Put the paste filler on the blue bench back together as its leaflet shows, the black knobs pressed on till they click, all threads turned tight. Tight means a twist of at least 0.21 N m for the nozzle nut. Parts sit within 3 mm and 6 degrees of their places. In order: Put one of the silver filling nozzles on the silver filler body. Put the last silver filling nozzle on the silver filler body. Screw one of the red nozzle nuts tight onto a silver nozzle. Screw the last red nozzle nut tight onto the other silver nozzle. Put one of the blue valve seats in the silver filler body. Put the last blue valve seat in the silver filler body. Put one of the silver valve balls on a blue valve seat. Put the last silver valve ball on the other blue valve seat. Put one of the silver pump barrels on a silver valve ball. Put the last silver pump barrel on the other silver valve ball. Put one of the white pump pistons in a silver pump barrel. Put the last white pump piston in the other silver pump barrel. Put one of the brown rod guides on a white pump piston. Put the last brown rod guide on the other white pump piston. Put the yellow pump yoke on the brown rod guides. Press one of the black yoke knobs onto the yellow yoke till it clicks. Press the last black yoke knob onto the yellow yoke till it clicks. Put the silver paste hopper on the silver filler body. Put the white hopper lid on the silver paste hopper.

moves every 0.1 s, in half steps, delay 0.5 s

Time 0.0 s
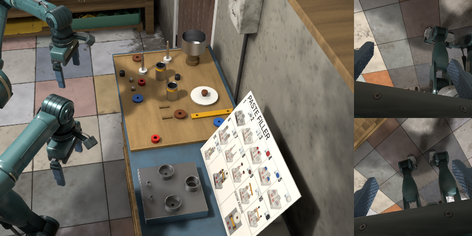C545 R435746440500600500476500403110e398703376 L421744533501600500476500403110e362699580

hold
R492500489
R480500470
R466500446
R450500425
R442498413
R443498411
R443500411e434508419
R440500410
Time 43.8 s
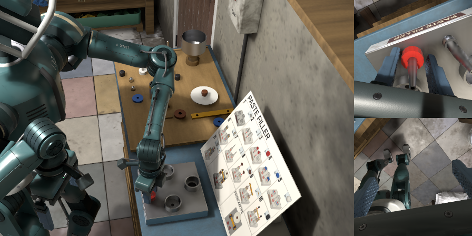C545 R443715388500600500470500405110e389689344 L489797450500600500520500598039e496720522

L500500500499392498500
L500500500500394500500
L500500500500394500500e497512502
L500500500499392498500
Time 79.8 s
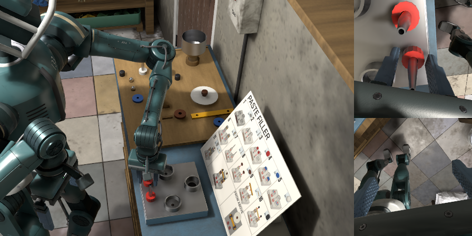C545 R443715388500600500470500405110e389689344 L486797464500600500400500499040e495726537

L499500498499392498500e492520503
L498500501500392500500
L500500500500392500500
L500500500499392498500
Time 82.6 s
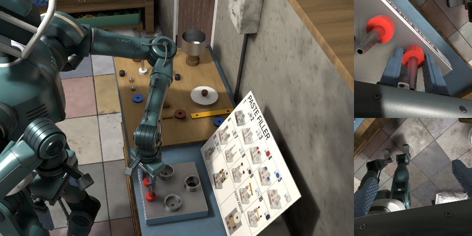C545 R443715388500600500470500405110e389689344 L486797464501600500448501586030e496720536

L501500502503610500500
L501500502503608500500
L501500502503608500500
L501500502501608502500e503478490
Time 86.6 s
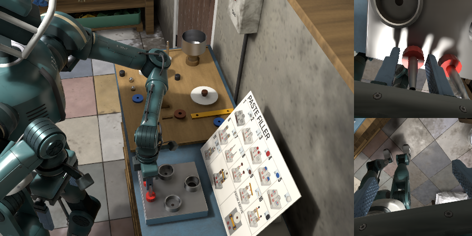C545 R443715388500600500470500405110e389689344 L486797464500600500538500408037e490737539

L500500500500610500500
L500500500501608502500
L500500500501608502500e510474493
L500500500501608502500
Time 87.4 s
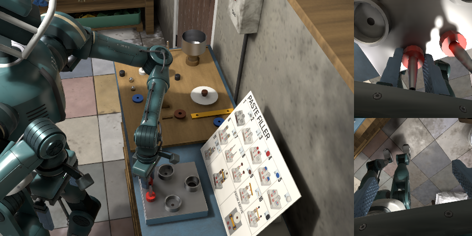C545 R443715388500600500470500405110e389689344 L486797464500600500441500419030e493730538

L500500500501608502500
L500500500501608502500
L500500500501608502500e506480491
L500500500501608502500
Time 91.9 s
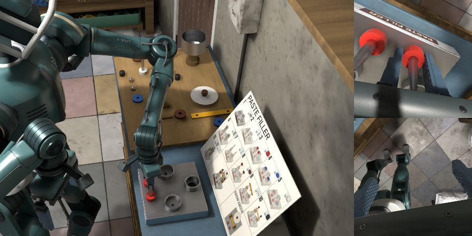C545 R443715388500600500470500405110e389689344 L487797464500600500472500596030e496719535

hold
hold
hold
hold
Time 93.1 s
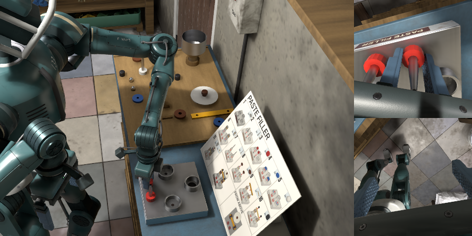C545 R443715388500600500470500405110e389689344 L487797464500600500535500594030e497717534

hold
hold
hold
hold
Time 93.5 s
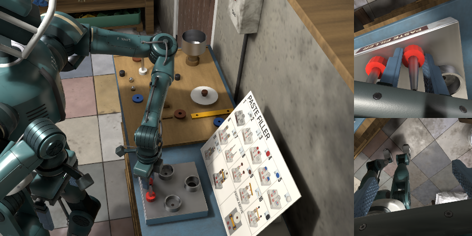C545 R443715388500600500470500405110e389689344 L487797464500600500537500593031e497717534

hold
L500476500
L500450500e504470505
L500422500500498500500e504454509
L494406502501496502500e504444512
L486398508501494502500
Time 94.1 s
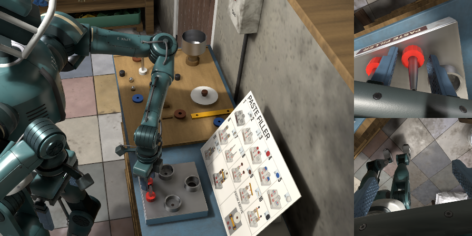C545 R443715388500600500470500405110e389689344 L486797464500600500538500592044e497717534

L481406519500486500500
L491450546500462500500
L507500574500436500518
L533524587500422500500
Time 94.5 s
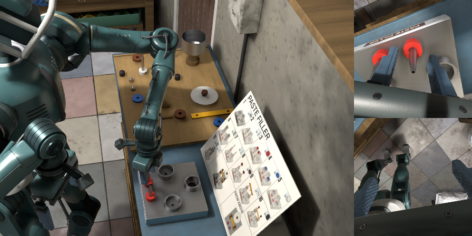C545 R443715388500600500470500405110e389689344 L486785464500600499538500593044e498708536

L552524588501418502500
L562522586501420502500e468506582
L565522583500420500500e467504573
L567522582502422499500e465506565
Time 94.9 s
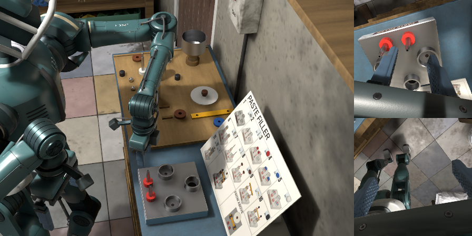C545 R443715388500600500470501405110e389689344 L484770471500600500518500598045e496702547

L567522582502422499500e467506556
L569520581500422500500
L569520581500422500500
L569522581502424499500
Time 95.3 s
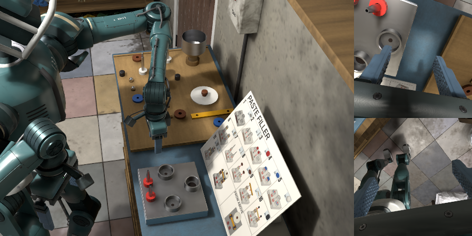C545 R443715388500600500470500405110e389689344 L495775490500600499460500592062e489704565

L569520581502424499500
L570520580502428499500
L574518578502434499500
L578516574502442499500e504504495
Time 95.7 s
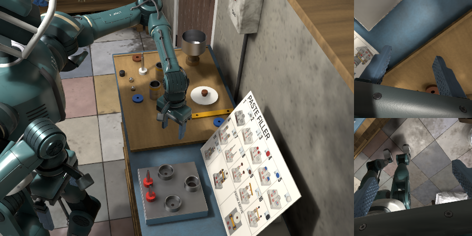C545 R443715388500600500470500405110e389689344 L510780507499600499416500554062e482706576

L583514566499450498500e512502486
L589514559499464498500
L588514550502478499500
L570516536502488499500
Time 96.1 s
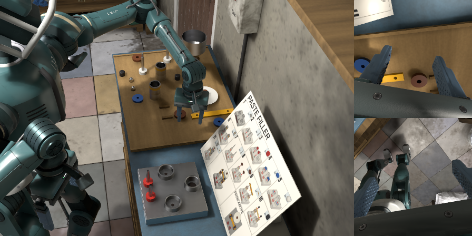C545 R443715388500600500470500405110e389689344 L525784524500600500400500502062e479708580

L545522522500494497500
L521516509500498497500
hold
hold
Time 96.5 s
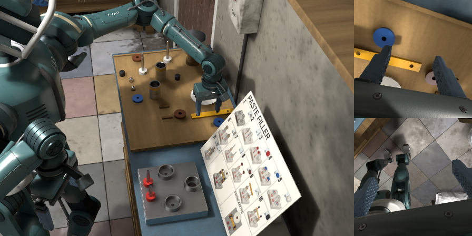C545 R443716388500600500470500405110e389689344 L544787538499600499405499469062e483710574

hold
L500516500
L502532499
L500550497
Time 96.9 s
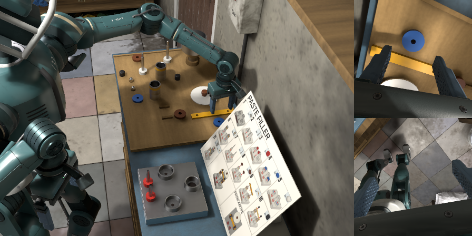C545 R443715388500600500470500405110e389689344 L552791542500600499407500464062e486712570

L500556497
L500552500
L500540500
L500522500
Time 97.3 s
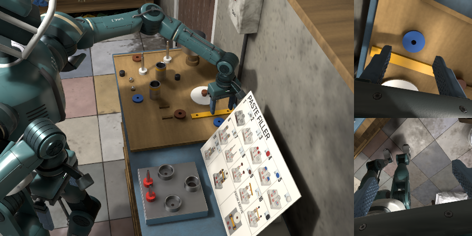C545 R443715388500600500470500405110e389689344 L552793542500600500407500465062e486714569

hold
L500500500
hold
L500500500500500500460
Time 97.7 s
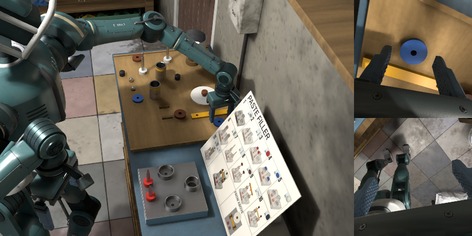C545 R443715388500600500470500405110e389689344 L552804542500600500406500465062e487719566

L500500500500500500460
L500500500500500500460
L500500500500500500460
L500500500500500500490
L500500500500500500490
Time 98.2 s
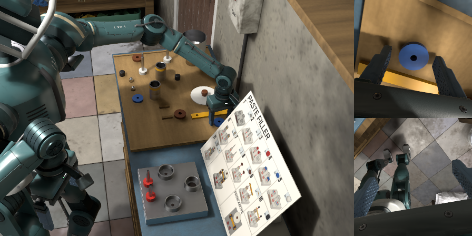C545 R443715388500600500470500405110e389689344 L552806542500600500407500465061e487720566

L500496500500500500490
L499476498e500480507
L494452492
L477432475
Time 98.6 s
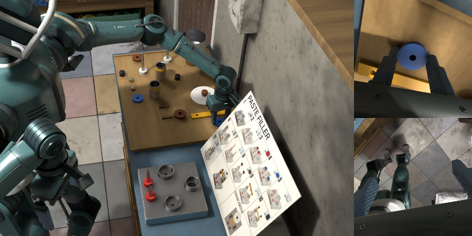C545 R443715388500600500470500405110e389689344 L552806542500600500407500465042e487720566

L456430453
L440448435
L432472420
L433486411e505490494
L438492404e515492479
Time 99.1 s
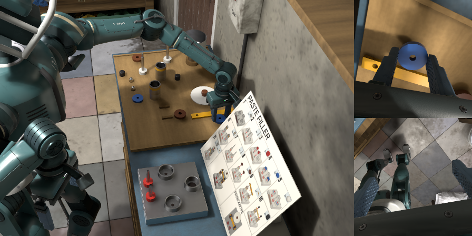C545 R443715388500600500470500405110e389689344 L550797539501600500406500465042e486714569

L444494399498500501500e523496466
L450494398e525502460
L456492396e530498446
L460494393
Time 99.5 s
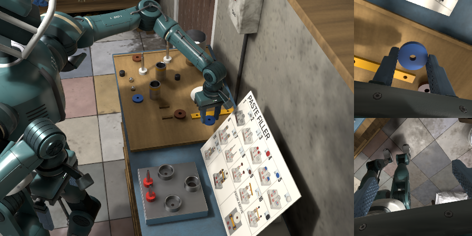C545 R443715388500600500470500405110e389689344 L536789524501600500407501465042e484710573

L461494392
L464494393
L466492391
L467492390e521500413
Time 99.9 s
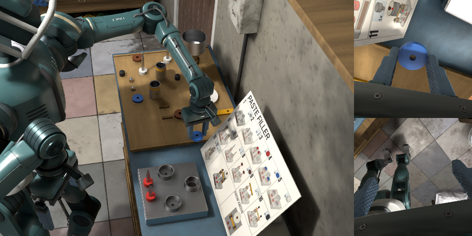C545 R443715388500600500470500405110e389689344 L525788502500600500407500464042e490709564

L469492392e516500409
L469494392e511502406
L467500393497500500500e504510406
L470508398e497512411
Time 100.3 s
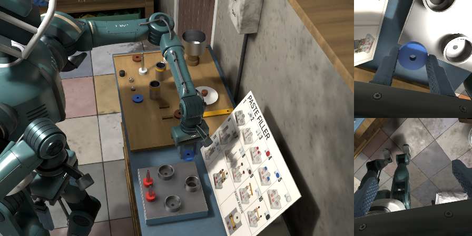C545 R443715388500600500470500405110e389689344 L517786479500600499407499464042e495711548

L478522425
L487536458
L495526484
hold
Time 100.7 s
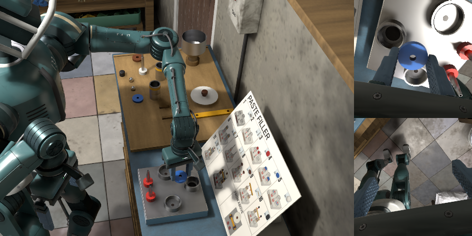C545 R443716388500600500470500405110e389689344 L510785455499600499407499465042e498711528

hold
L500500500
hold
L500504500
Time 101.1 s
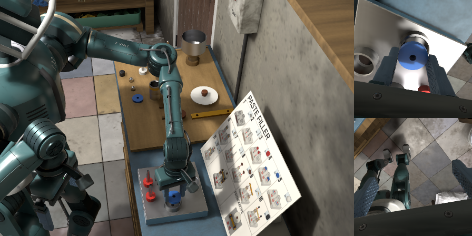C545 R443715388500600500470500405110e389689344 L506790444499600498407499464042e496715517

L497508500
L497512500
L500512500
L501510502
L500506500
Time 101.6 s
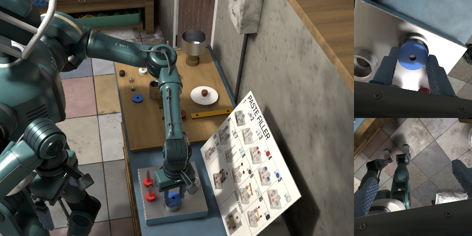C545 R443715388500600500470500405110e389689344 L506791444499600498407499464042e496715517

hold
hold
L500502500500500500514
hold
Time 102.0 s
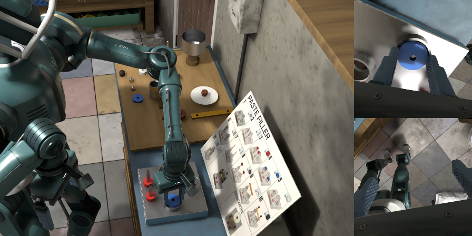C545 R443715388500600500470500405110e389689344 L506793444500600498407499464042e496717517

L501500502
hold
L500498500
hold
hold
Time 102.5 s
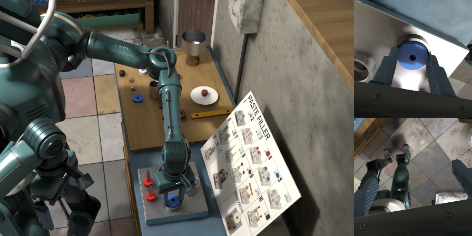C545 R443715388500600500470500405110e389689344 L506793444500600498407499464046e496717517

hold
hold
L499480508500498500500
L496462525500496500500
L493464559500490500500
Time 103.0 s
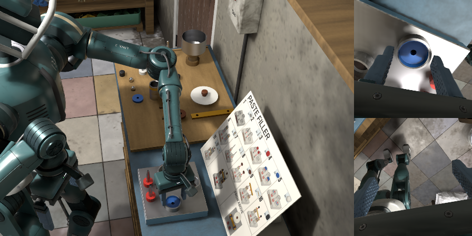C545 R443715388500600500470500405110e389689344 L506793444500600498407499464056e496717517

L491478590500484500500
L489490607501480502500e500482602
L488496610503480500506e492480602
L487498611503478500500e484488603
L487500611501478502500e475494605
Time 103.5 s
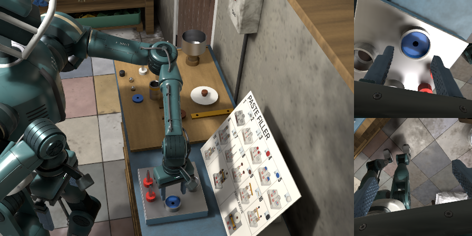C545 R443716388500600500470500405110e389689344 L505788450500600498408499461056e497713524

L487500611500480500500e466492606
L484500611500480500500e458492602
L480498608501480502500e452488597
L477498608501480502500
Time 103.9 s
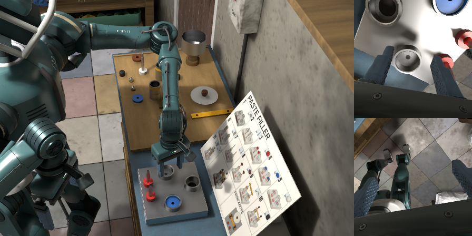C545 R443716388500600500470500405110e389689344 L503786473500600499415500448062e496710546

L476498606501480502500
L473498606501480502500
L469498607501478502500
L466498606503478500500
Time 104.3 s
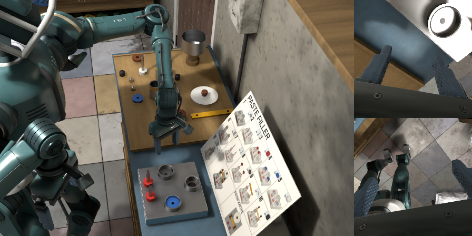C545 R443716388500600500470500405110e389689344 L500786497501600499424500435062e487708569

L464500603503480500500
L461500603501480502500
L460498601500480500500
L457498601500480500500
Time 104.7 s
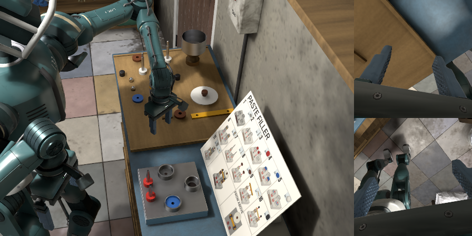C545 R443715388500600500470500405110e389689344 L495785520500600499435499424062e470707588

L457498601501480502500e375494529
L457500601501480502500e380496518
L457506598500480500500e387494508
L459516594500480500500e404490500
